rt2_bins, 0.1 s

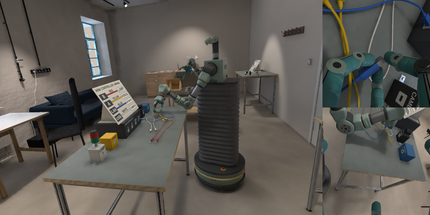R 379 -84 340, 3 87 -49, 100 -3 1, 142, tips 0 -82 147, 71 41 147, -71 41 147. L 474 480 68, 12 60 -79, 6 79 61, 15, tips 0 22 147, 12 -4 145, -11 -5 145. Base. Camera -360 1867 546, 47 -84 -27, -88 -46 -9

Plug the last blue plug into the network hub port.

0 128 128 128 128 128 128 0 128 128 128 128 128 128 128 128 128 129 125 134 141 123 118 255 128 128 128 128 128 128 128 128 128 128 128 128
